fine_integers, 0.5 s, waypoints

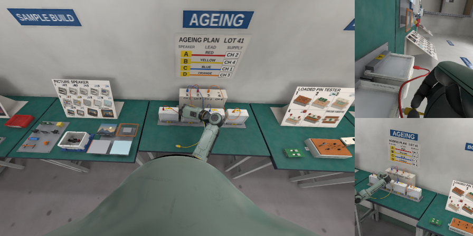R 651 -71 918, 86 14 -49, -7 99 15, 0, tips 22 41 129, 24 66 132, 8 54 75, -13 51 67. Base. Camera 103 -1 1575, 58 -1 -81, -2 -100 0
65081,-7082,91757,205,20881,2019,0,2181,4124,12938,2449,6593,13208,804,5418,7509,-1347,5147,6737,0,0,0

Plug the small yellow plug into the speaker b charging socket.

64950,-7198,91641,204,20879,2017,0,2311,4846,12616,2550,5898,12810,802,5423,7548,-1349,5150,6728,-1,0,0
